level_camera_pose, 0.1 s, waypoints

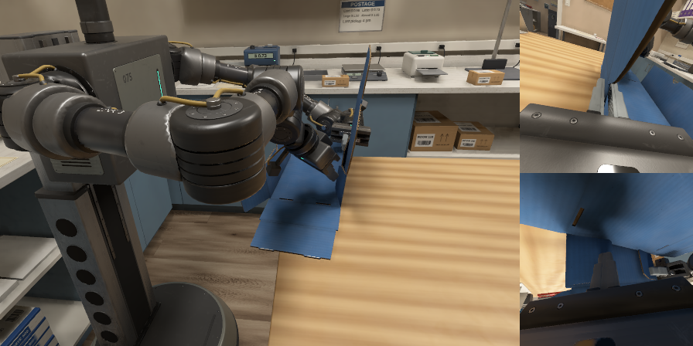R 153 357 660, 56 76 32, -49 0 87, 0. L 226 353 811, -30 -1 -95, -95 -7 30, 8. Base. Camera 413, -2 46 89, 100 4 0
R538589415556576532451500587000 L557588453470499405405493530008 B500500500

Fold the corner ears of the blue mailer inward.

R539589415556576532450500587000 L557589453470500404405492530005
